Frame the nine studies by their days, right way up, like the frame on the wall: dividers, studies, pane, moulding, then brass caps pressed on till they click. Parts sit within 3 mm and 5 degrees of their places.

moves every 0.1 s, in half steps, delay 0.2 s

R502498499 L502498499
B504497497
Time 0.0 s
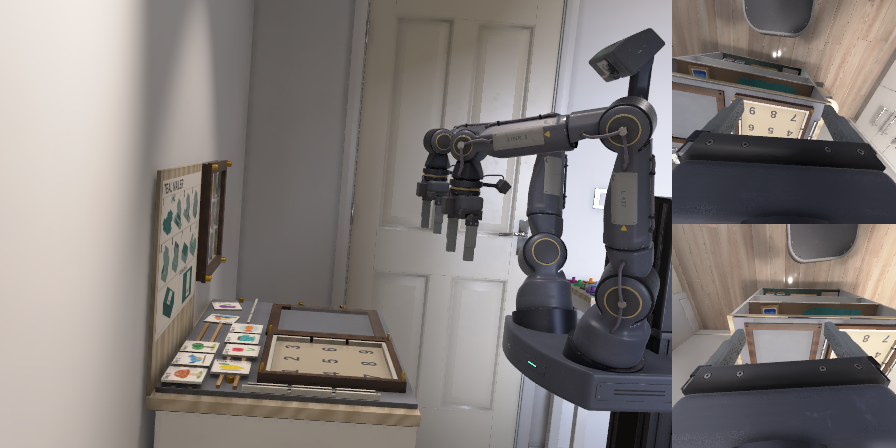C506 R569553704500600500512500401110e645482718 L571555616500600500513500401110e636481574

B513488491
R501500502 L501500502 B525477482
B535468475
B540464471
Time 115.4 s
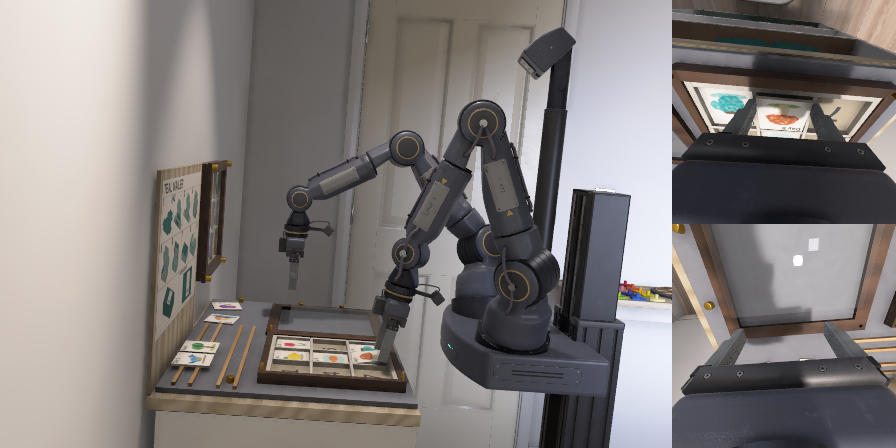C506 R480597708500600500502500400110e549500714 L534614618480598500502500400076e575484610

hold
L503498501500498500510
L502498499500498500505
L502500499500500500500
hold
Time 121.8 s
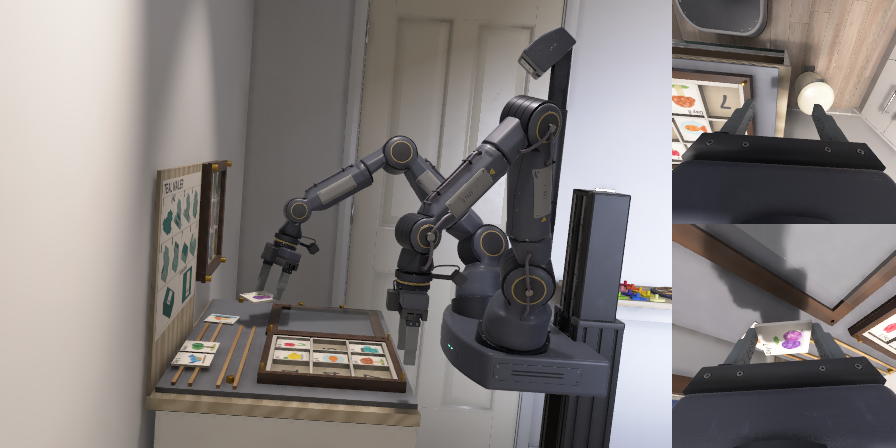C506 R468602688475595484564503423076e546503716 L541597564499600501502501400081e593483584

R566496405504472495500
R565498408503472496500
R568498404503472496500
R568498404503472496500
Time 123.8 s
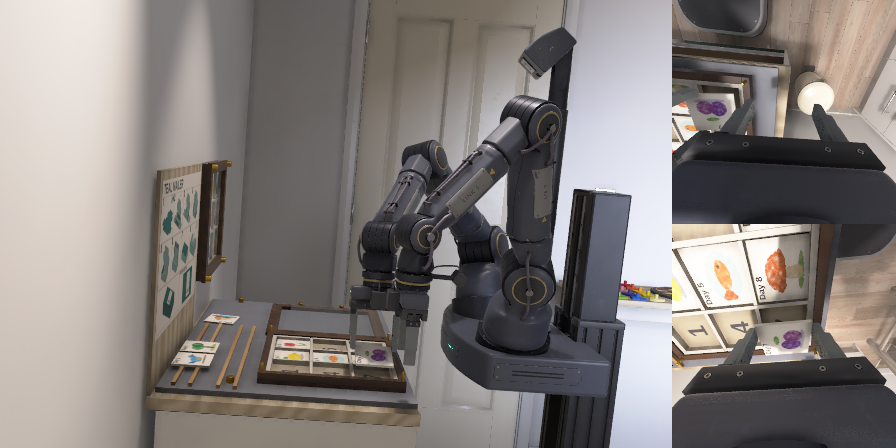C506 R528608601500599486600500502076e556508670 L541597564499600501502501400081e593483584

hold
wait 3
R499498503
hold
hold
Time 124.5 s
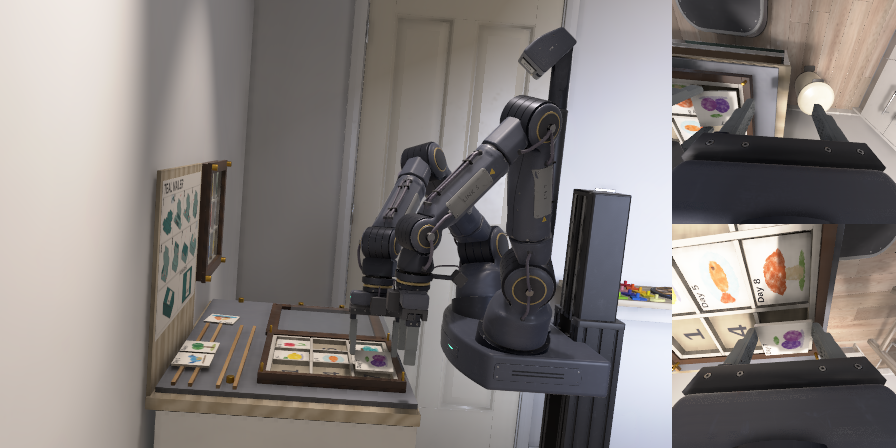C506 R528609601500599486600500501076e556508670 L541597564499600501502501400081e593483584

hold
R504504503
R505512504
R504520503
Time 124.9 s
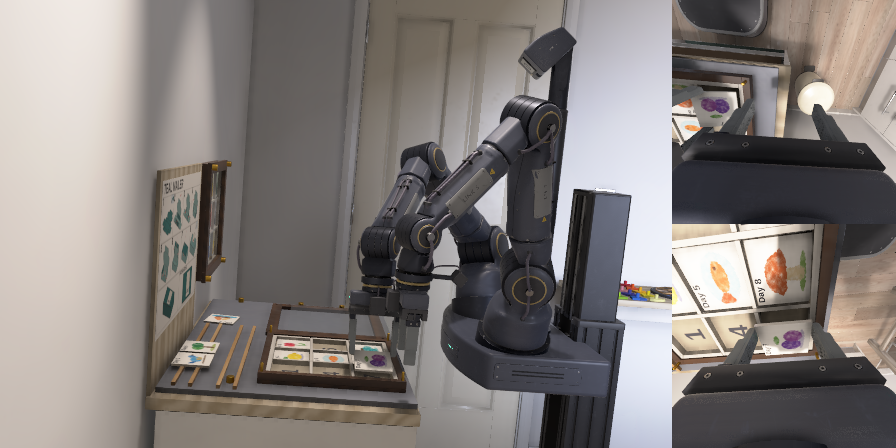C506 R528609601500599486600500501076e556509670 L541597564499600501502501400081e593483584

R503522501
R501516502
R502510503
R501504502
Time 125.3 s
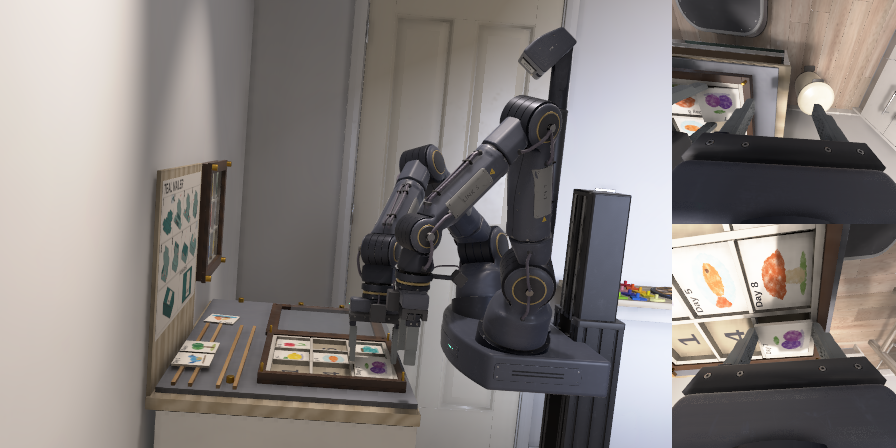C506 R529613601500599486600500501076e555510669 L541597564499600501502501400081e593483584

hold
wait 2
R504498503500500500510
R504498503500500500505
R501498502
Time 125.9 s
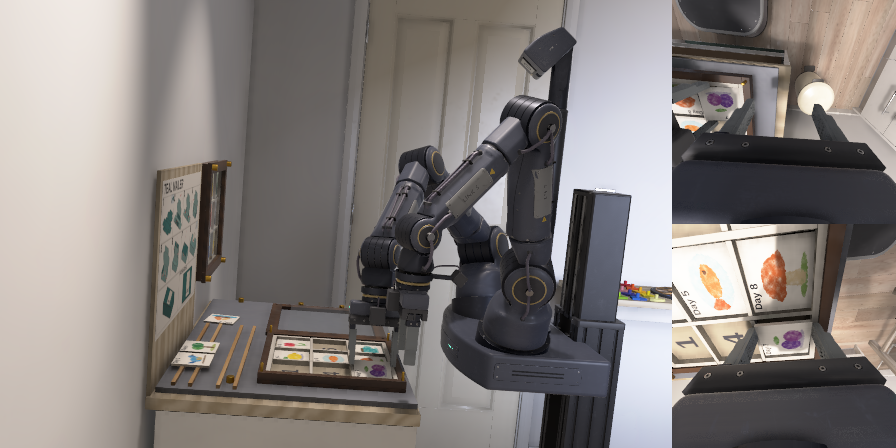C506 R528614602500599486600500501076e555511668 L541597564499600501502501400081e593483584

hold
R501490502
R503476501
R501462502
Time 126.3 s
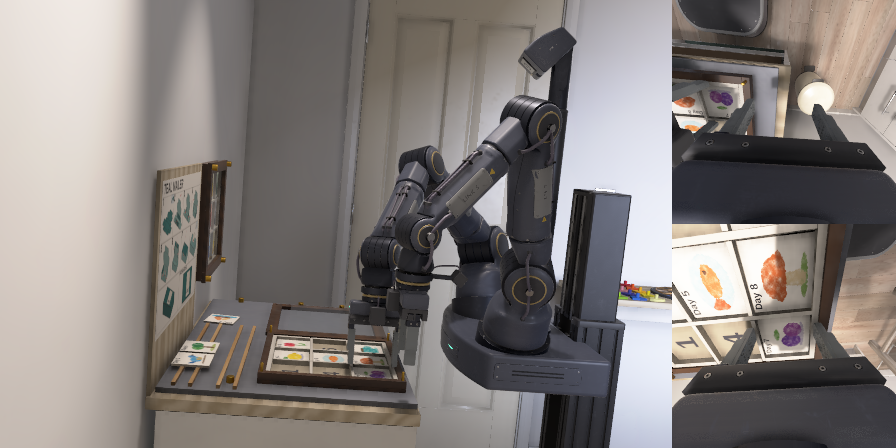C506 R528614602500599486600500501081e555511668 L541597564499600501502501400081e593483584

R500454504
R487454519500508500500
R467462539500520500503
R445476561498532501500e498478533
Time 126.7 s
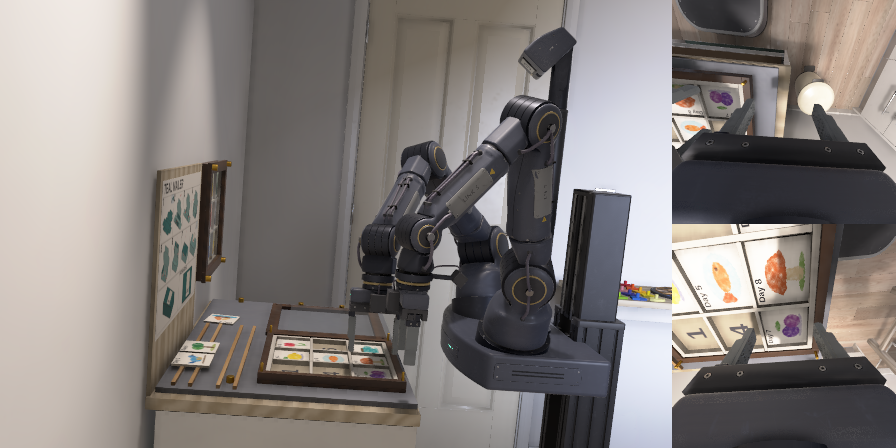C506 R528606602500599486600500501081e556508670 L541597564499600501502501400081e593483584

R432490575498540501500
R427498582498544501500
R426500581498542501500
R424500582499542503500
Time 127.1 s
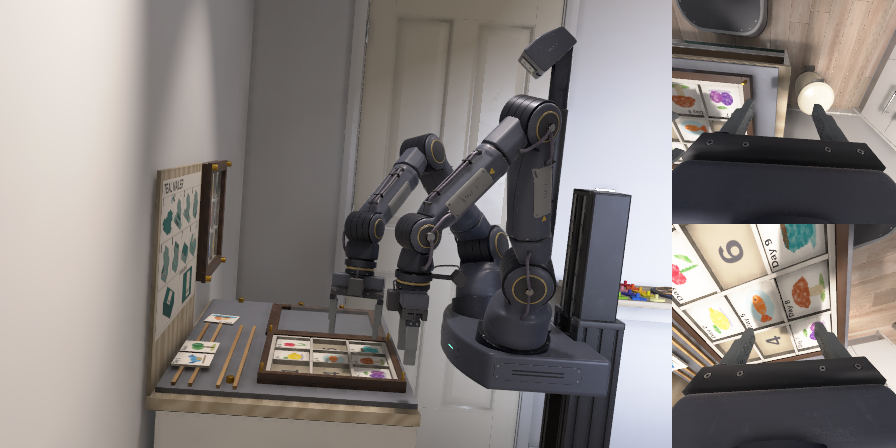C506 R516602615496599486597500477084e556503677 L541597564499600501502501400081e593483584

R426500581499542503500
R429500581499544503500
R427500582498544501500
R426500581498544501500
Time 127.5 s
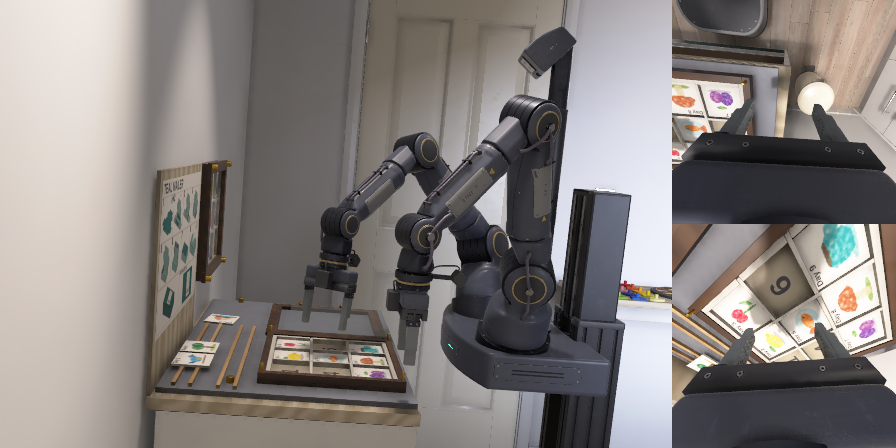C506 R500603631491599487586501448084e553502685 L541597564499600501502501400081e593483584

R423500584499544503500
R425500583499544503500
R425500583499544503500
R425500583498544501500
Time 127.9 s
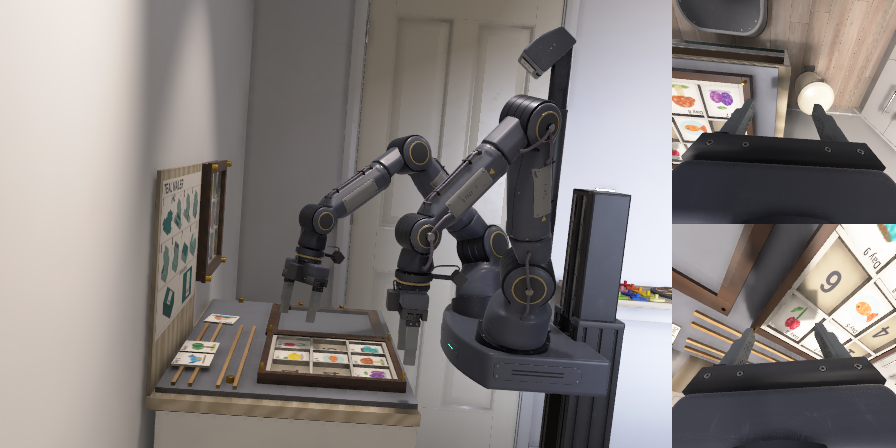C506 R484603648486598489565501424084e549504690 L541597564499600501502501400081e593483584

R428500580498542501500
R427500582499542503500
R427500582499544503500
R429500581499544503500
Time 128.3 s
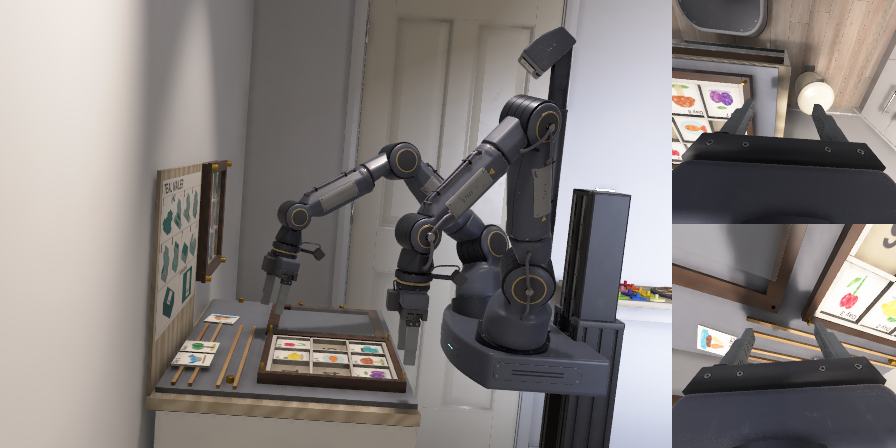C506 R468603664483598493538501408084e543508694 L541597564499600501502501400081e593483584

R427500582499544503500
R430502580499542503500
R433506577499540503500
R447520562498532501500
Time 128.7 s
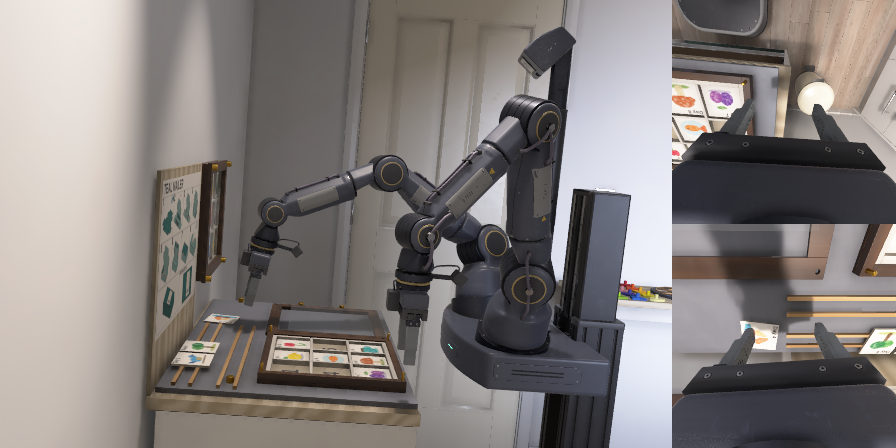C506 R452604681480598499507500400084e536517697 L541597564499600501502501400081e593483584

R471542535498518501500
R489552518
R498546505501502502500
R501530502
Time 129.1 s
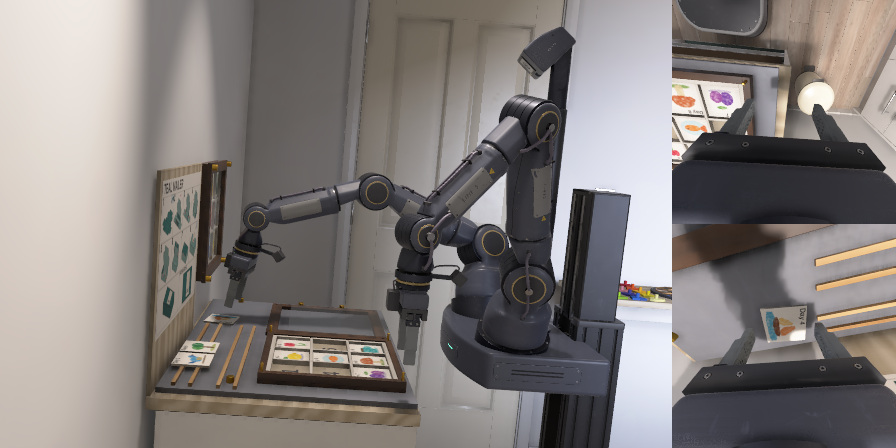C506 R442610691480598502488499401084e529529700 L541597564499600501502501400081e593483584

R502512499
hold
hold
R503498501
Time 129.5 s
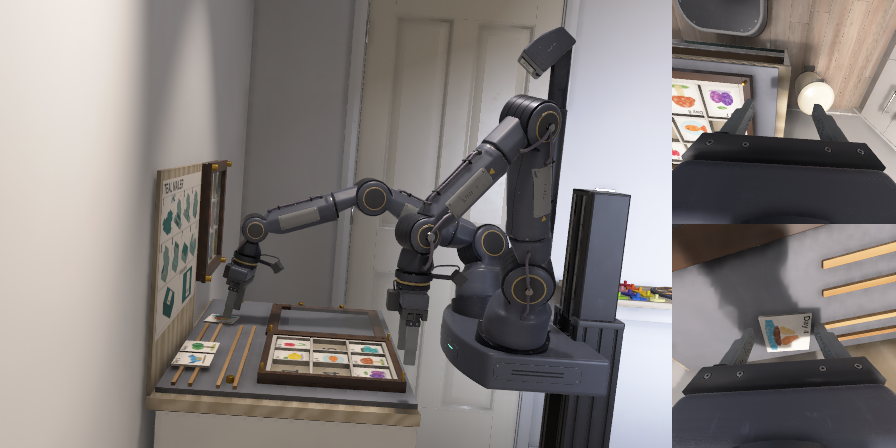C506 R442615692479598502487500401084e528533700 L541597564499600501502501400081e593483584

R503504501
R503516501
R503522501
R503518501
R503512501
hold
